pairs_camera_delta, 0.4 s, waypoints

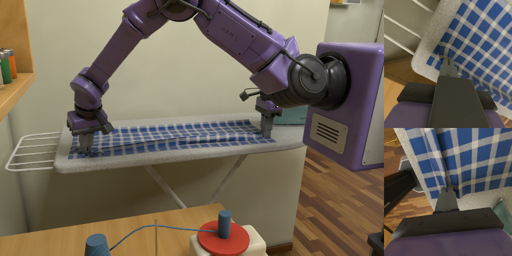R 255 19 1079, -2 95 32, -27 -31 91, 3. L -309 57 904, -25 78 57, 79 -18 59, 2. Camera 1256, 3 -95 -32

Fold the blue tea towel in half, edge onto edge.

R: position x=-1 y=+2 z=+0 rotation rx=+0.1 ry=+0.0 rz=+0.1 grip=+10 | L: position x=-3 y=+4 z=+1 rotation rx=+0.0 ry=+0.0 rz=-0.1 grip=+15
